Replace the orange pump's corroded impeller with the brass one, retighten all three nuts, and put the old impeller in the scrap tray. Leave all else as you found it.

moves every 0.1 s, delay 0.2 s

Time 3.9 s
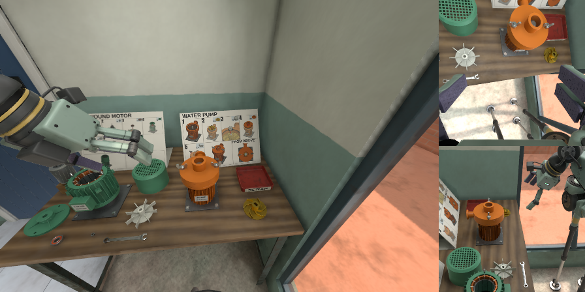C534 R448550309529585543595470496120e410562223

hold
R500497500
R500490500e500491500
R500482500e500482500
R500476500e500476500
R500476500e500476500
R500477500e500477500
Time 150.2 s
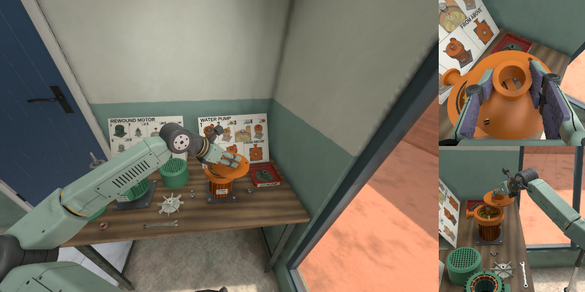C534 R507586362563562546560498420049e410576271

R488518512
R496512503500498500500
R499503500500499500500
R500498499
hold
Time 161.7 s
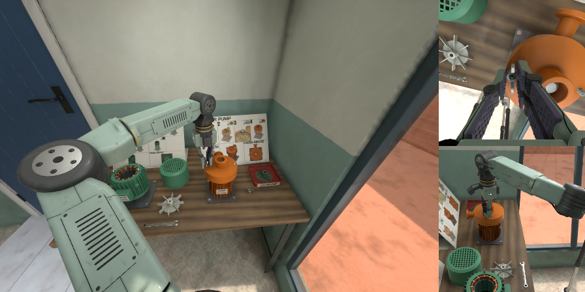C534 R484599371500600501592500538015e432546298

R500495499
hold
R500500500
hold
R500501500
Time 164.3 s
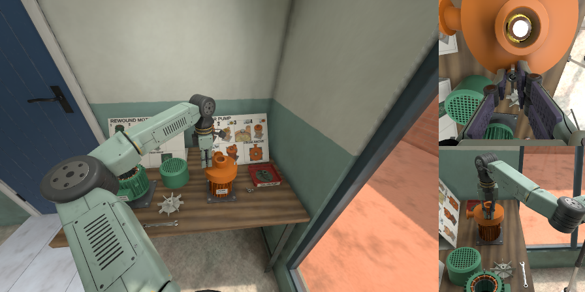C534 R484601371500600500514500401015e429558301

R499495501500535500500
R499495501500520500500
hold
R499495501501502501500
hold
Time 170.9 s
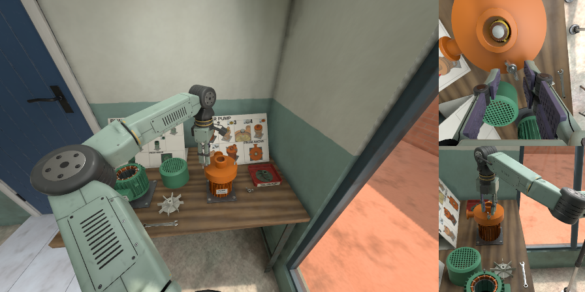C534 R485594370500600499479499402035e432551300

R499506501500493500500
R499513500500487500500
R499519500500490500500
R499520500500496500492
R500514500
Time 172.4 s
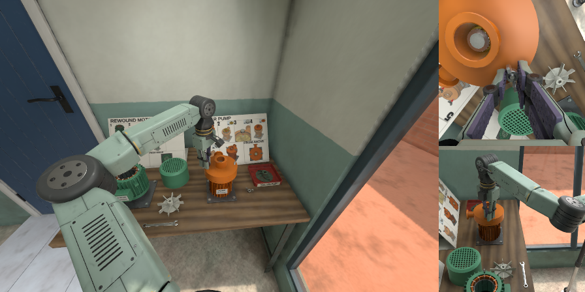C534 R484602371500600500437500423016e429558300

R500500500500560500500
R499500500500551500500
R499500500500539500500
R499500500500522500500
R499499501500508500500
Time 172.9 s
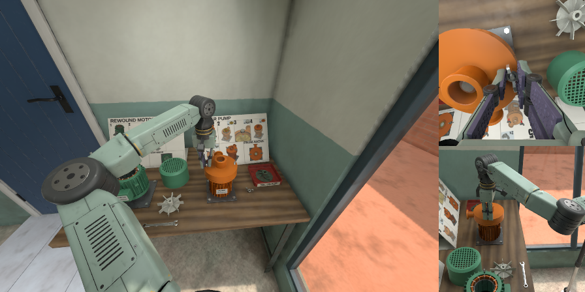C534 R484602370501600500400501509015e429560301

hold
hold
R499499500500500501514
R499499500500500501507
hold
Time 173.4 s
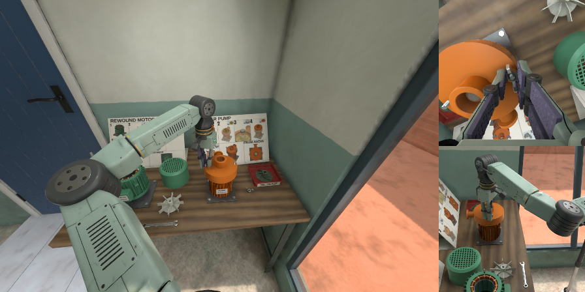C534 R484602370501600500407501536015e429561302

R500500500500499500500
R501499500500497500512
R500492500500486500500
R500485500500472500500
R500481500500457500500
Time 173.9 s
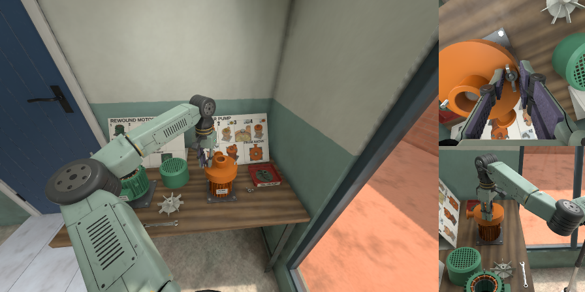C534 R484601370500600500405500533022e429561302

R500482500500447500500
R500489500500443500500
R500496500500442500500
R500499500500441500500
R500500500500441500500e503481492
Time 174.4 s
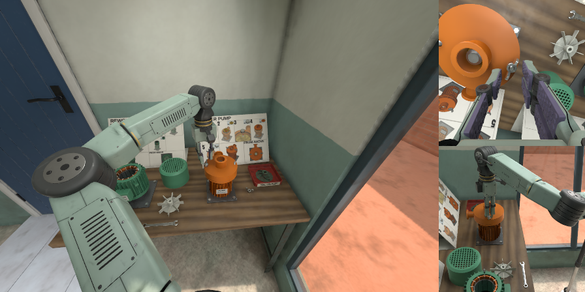C534 R484594370500600500414500449034e431552300

R500500500500441500500e502487495
R500500500500442500500e501496499
R500500501500443500500e501498499
R500500500500444500500e500502501
R500501500500452500500
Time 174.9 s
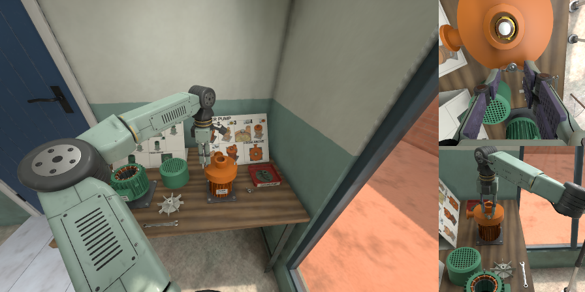C534 R484594371500600500504500400034e432546298

R500503500500463500500
R500502500500479501500
hold
R500500500
hold
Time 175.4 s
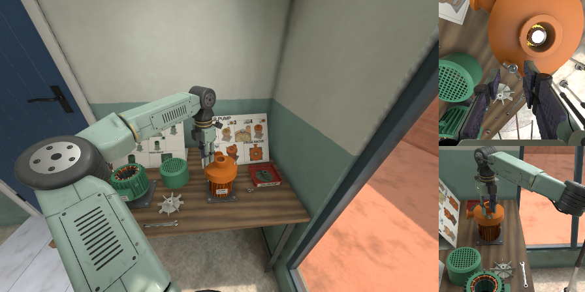C534 R484594371500600500565500424034e433544297

R500502500500499500500
R500509500500496500500
R500517500500492500500
R500519500
R500514500501498499492
R500508500
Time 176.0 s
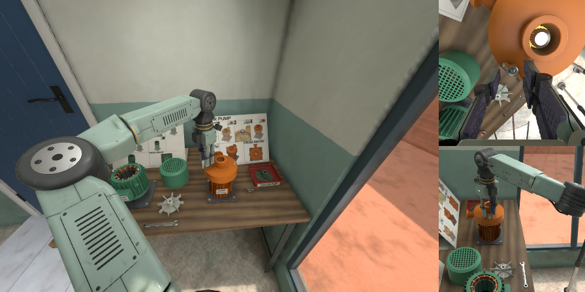C534 R484598371499600500569500428034e432545297

R500503500500500500500
hold
R499500501500501500474
R499500501500510500500
R499499501501519500500
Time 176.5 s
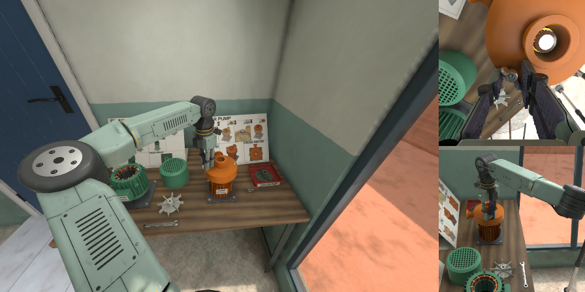C534 R484602370500600500570500429026e432547297

R500499501500523500500
R500499501500522500500
R500499501500515500500
hold
hold
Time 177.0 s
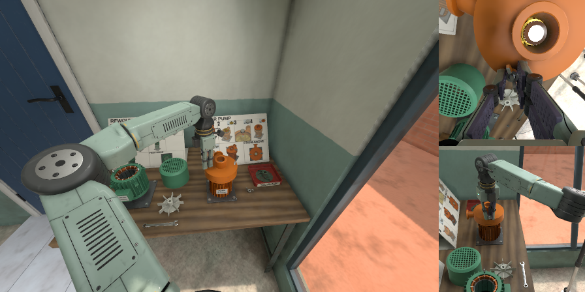C534 R484602370500600500547500412016e431549298

R500499501500510500500
R500499501500520500500
R500499501500524500500
R500499501500523500500
R500499501500515500500
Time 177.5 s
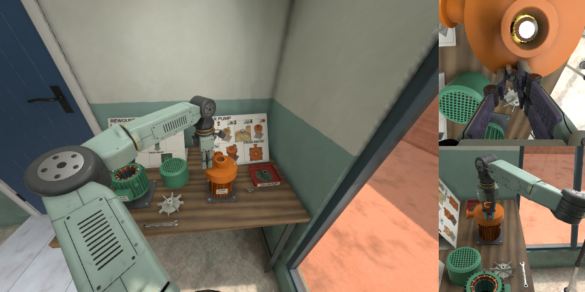C534 R484602370500600500530500405015e430551298

hold
hold
R500499501500502500519
hold
hold
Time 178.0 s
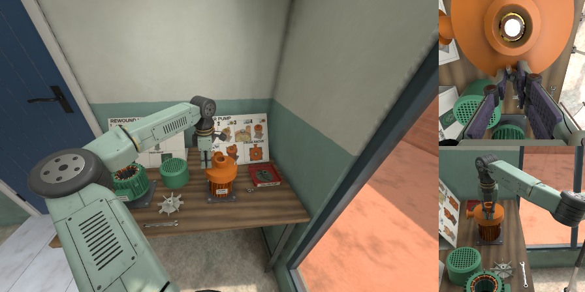C534 R484602371500600500510500401015e430552299

hold
R500500499
hold
R500498500
R500486500
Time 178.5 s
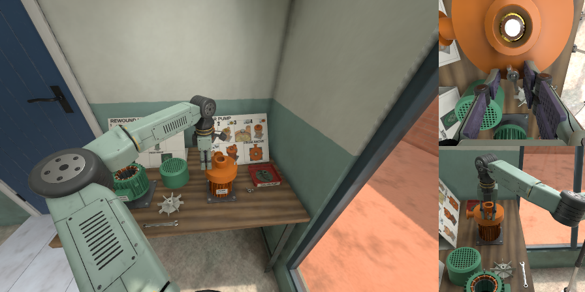C534 R484602371500600500508500400034e430552299

R502474500
R513467500500503500500
R526470499500506500500
R539483499500507500500
R548498499500508500500
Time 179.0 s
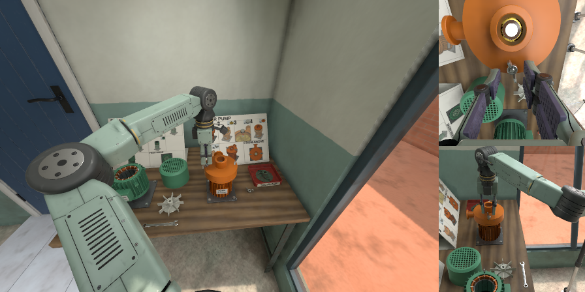C534 R486593371500600500507500400034e433548300

R552507499500508500500
R552511499500509500500
R552513499500509500500
R551515499500509500500
R546522499500508499500
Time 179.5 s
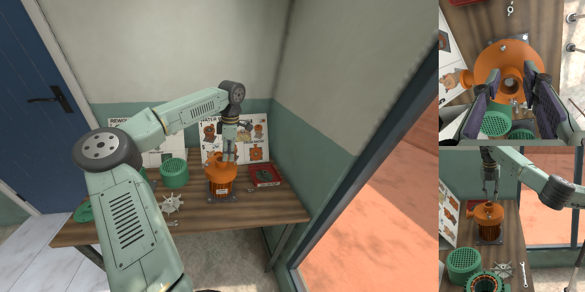C534 R510591370500600500492500400034e445546310

R540531499500508499500
R530541500500509499500
R520547500500509499500
R509551500501509499500
R503550500501508500500
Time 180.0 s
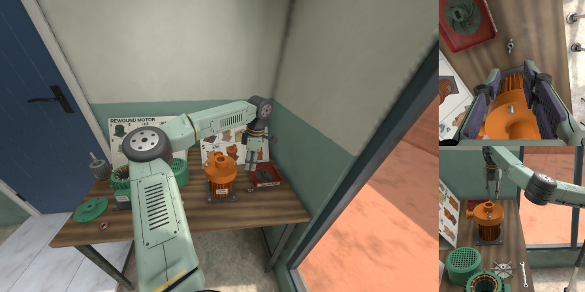C534 R533605370500600500476500403034e458552321

R500543499500507500500
R500531499500505500500
R500517500
R500505500500501499500
R500500500
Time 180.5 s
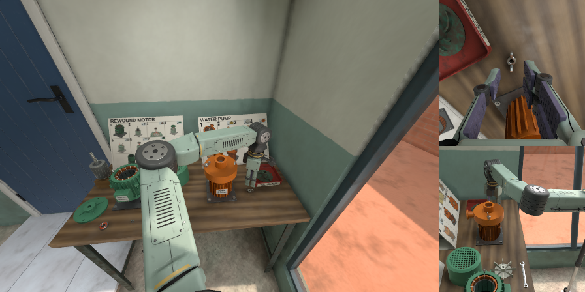C534 R535628370500600500464500407034e458564324

hold
R500502500
R500512501
R500523501
R501528500
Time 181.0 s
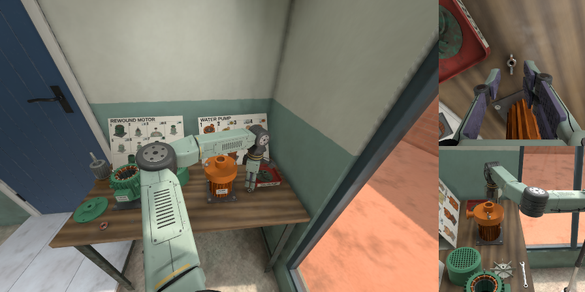C534 R536630370500600500463500407034e457565324

R501526500
R500520500
R500513500
R500507500
R500503500
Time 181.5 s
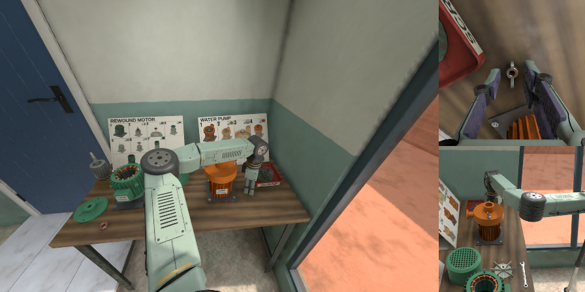C534 R536642370500600500463500407034e458571325

hold
R500500500500500500466
hold
hold
hold
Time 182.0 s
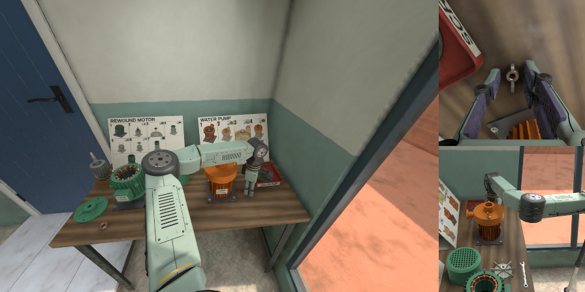C534 R536644370500600500463500407033e458572326

hold
hold
hold
hold
R500498500
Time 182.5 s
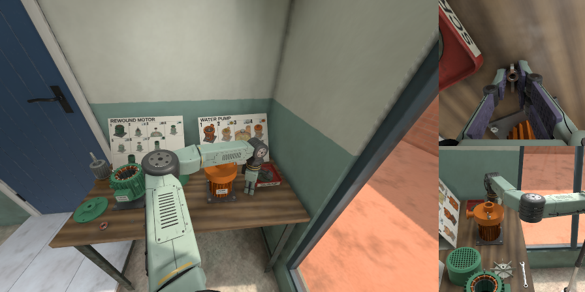C534 R536644370500600500463500407016e458572326

R500489500
R500478500
R499473500
R500475500
R500486500
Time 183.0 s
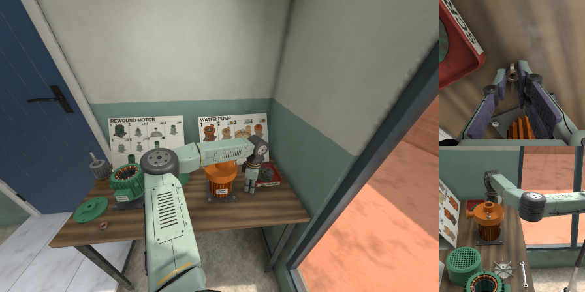C534 R536639370500600500463500407015e457569325

R500495500
hold
hold
R500488500500485500500
R500474500500470500500
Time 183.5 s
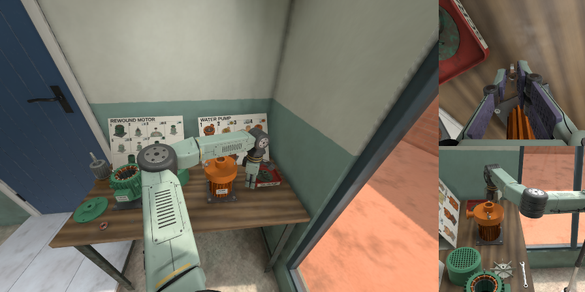C534 R536633370500600500463500407015e457566325

R500461500500457501500
R500456500500449501500
R501454500500445500500
R500453500500444500500e505477494
R498452501500443500500e504482495
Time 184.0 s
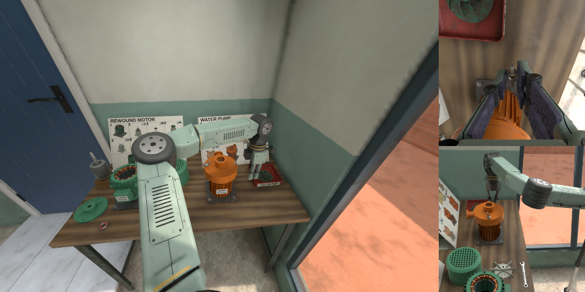C534 R536616370500600500529500404015e459556323

R495454501500444500500e504486496
R489457502500445500500e500485493
R480460504500444500500e496481489
R468474506499445500500e487491489
R460489508499444500500e480498488
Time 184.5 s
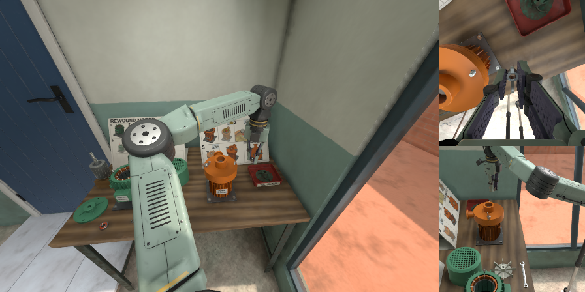C534 R533592370500600500597500475015e460546319

R465509507499449500500e480501489
R474521505500456501500e482507493
R487526502500472501500e487517501
R496523501500487500500e492517503
R499514500500495500500e496509502
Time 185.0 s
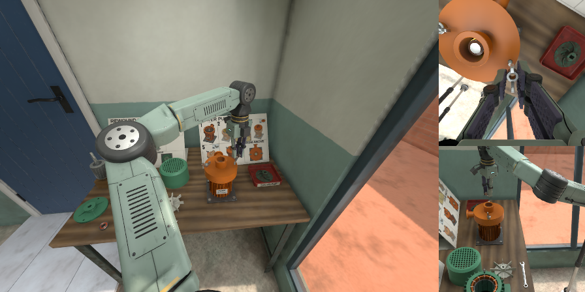C534 R516592374500600500580500560015e451545313

hold
hold
hold
R500501501
R499503501
R499506500
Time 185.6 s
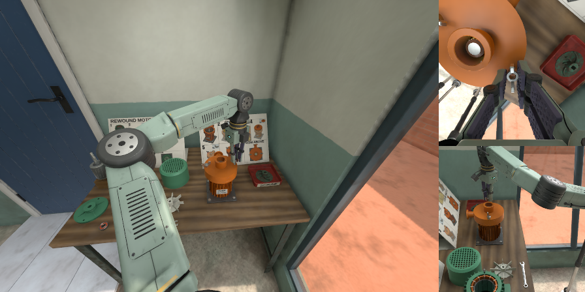C534 R516597373500600500576500566015e449549314

R500508500
R500508500
R500507500
R500504500
hold
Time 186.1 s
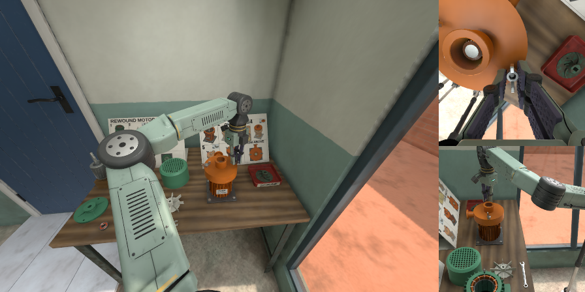C534 R516600374500600500576500565015e448551315

hold
R500502501500512500500
R500502501500526500500
R500502501500540500500
R500502501500547500500
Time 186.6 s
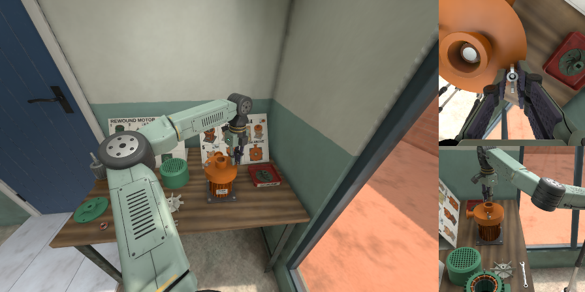C534 R516601374500600500583500556015e448551315

R500502501500551500500
R500502500500553500500
R500502500500554500500
R500502500500554500500
R500502500500553500500
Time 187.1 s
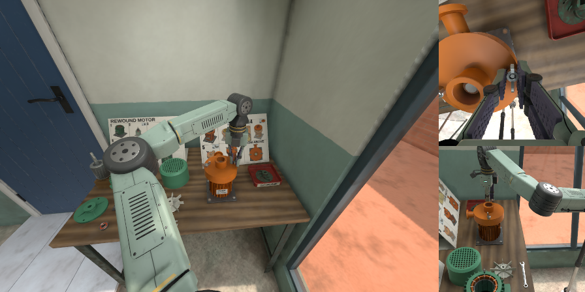C534 R515601374500600500596500473015e448556316

R500502500500554500500e499500499
R500501500500554500500
R500500500500551500500
R500498499500543500500
R500496499500534500500e500491497
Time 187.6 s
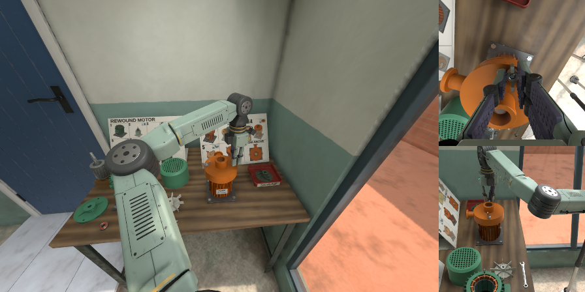C534 R515601374500600500533500406015e448558317

R500496499500519500500e501485496
R500496499500507500500
hold
hold
R500496499500500500531
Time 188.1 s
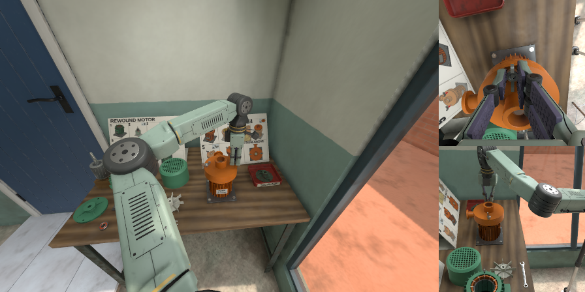C534 R516601374500600500493500400015e447556316

hold
hold
hold
hold
hold
R502500499
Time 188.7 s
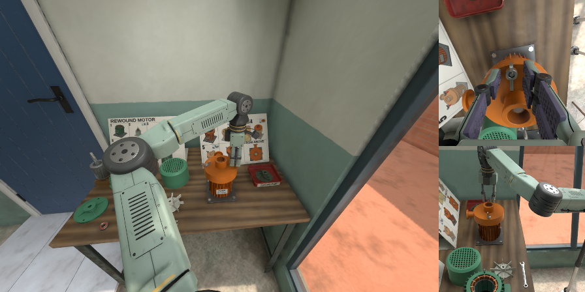C534 R516600374500600500493500400037e448556316

R511500491
R519499481
R513499474
R501499472
R485500478
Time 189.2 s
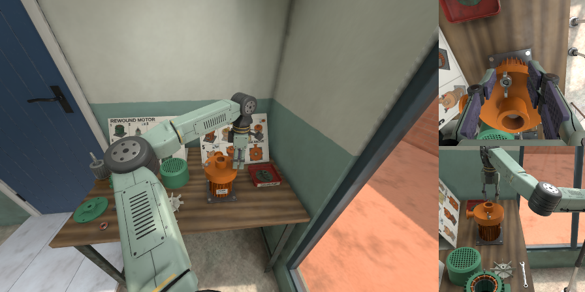C534 R520600370500600500493500400046e448555317

R475500488
R472500503
R475500516
R488501525
R504501526
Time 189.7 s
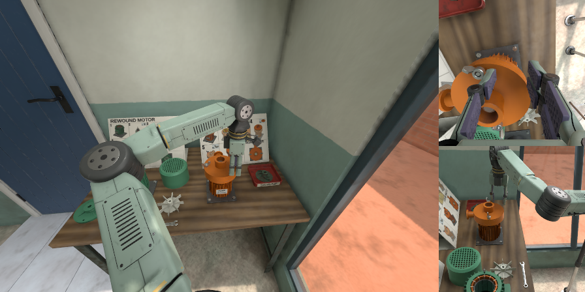C534 R514600361500600501492501400046e440556310

R519501519
R527500508
R528500493
R523500481
R507500475
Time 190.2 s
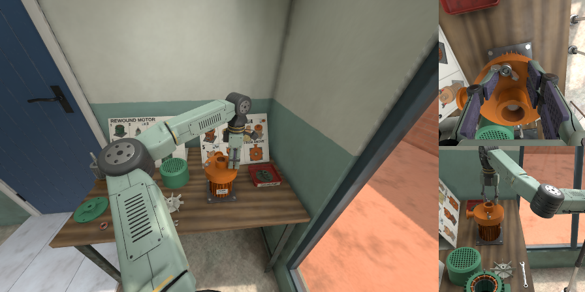C534 R516600371500600500493500400045e447556316

R491500475
R478500483
R472500496
R474500511
R482500521
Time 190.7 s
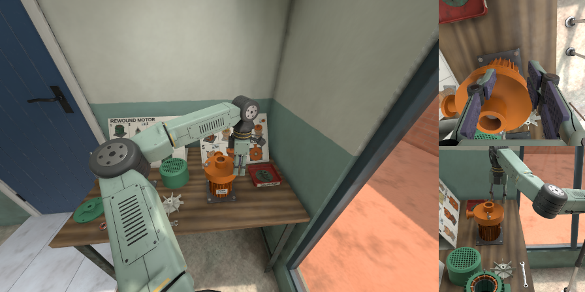C534 R517600361500600501493501400046e442555312

R498501526
R513501524
R524501513
R530500500
R526500485
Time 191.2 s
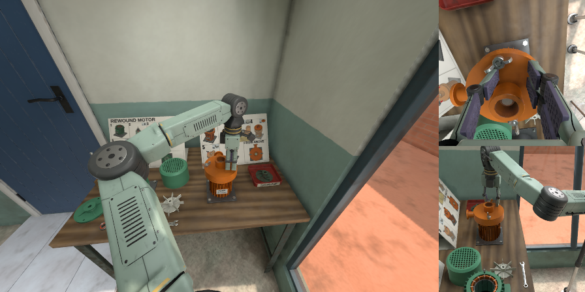C534 R512600371500600500493500400045e444556314

R515500476
R497500474
R483500478
R474500490
R471500504
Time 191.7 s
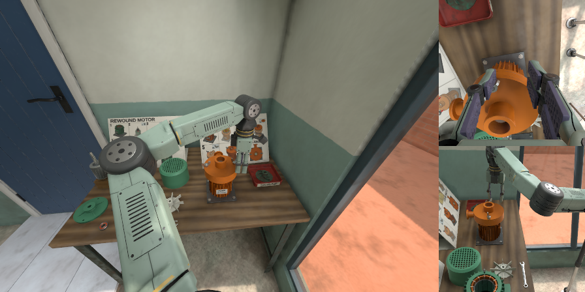C534 R520600364500600501493501400047e446555315

R479501518
R490501526
R508501525
R520500518
R528500505
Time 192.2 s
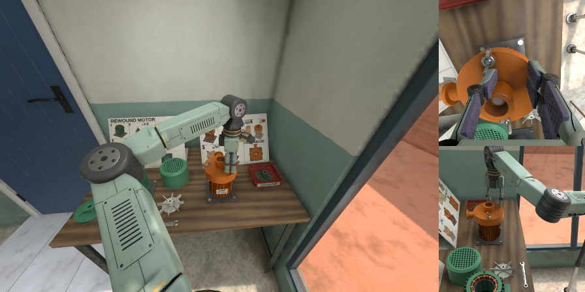C534 R510600367500600500492500400045e441557311

R532500491
R519501479
R504500474
R488499478
R479498485
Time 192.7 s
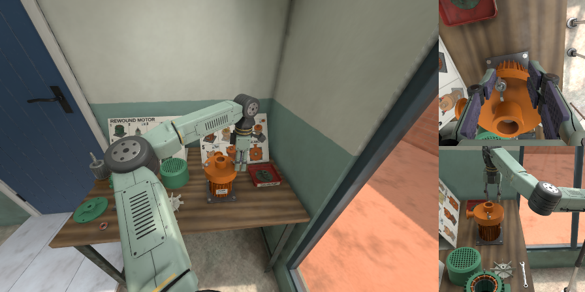C534 R521601367500600500493500400047e448555316

R483493493
R492487500499498500488
R500484513499492500500
R503486525500485500500
R503492530500482501500
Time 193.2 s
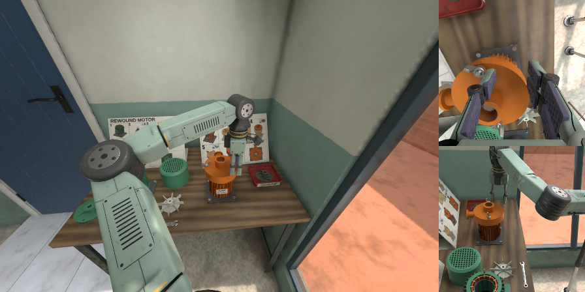C534 R515598361500600501493501400046e441554311

R503497528500483501500
R502499518501489500500
R501500507501495500500
hold
hold
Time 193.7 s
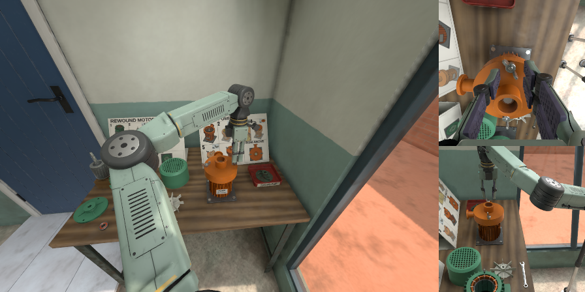C534 R516594373500600499520499402035e449551315

R500502500500488500500
R499505500500475500500
R499507500500473500500
R500510500501476500500
R500516500500486500500
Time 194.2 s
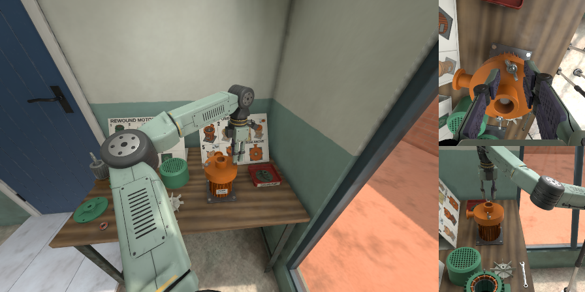C534 R516595374500600500537500407034e449550315

R500520500500495500492
R500514500
hold
hold
R500500500500503500474
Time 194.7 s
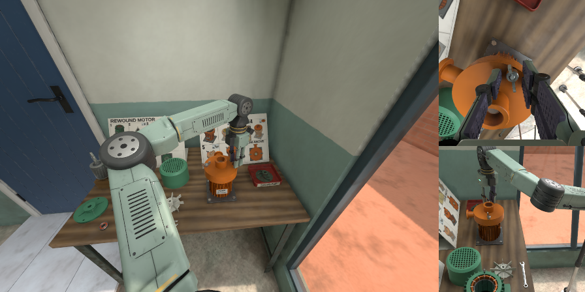C534 R516602374500600500558500418027e448552315

R500501500500514500500
R500500500500527500500
R500500500500542500500
R500500500500552500500
R500500500500556500500
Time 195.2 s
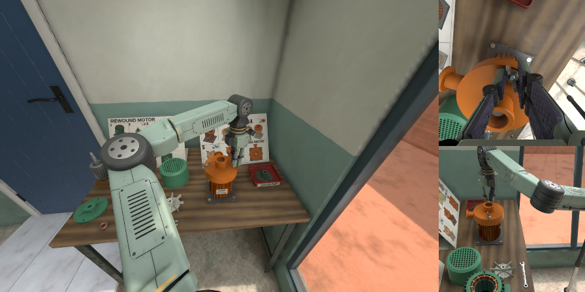C534 R516602374500600500540500408016e448553315

R500500500500558500500
R500500501499558500500
R500500501499557500500e501501501
R500500501500558500500
R500500501500556500500
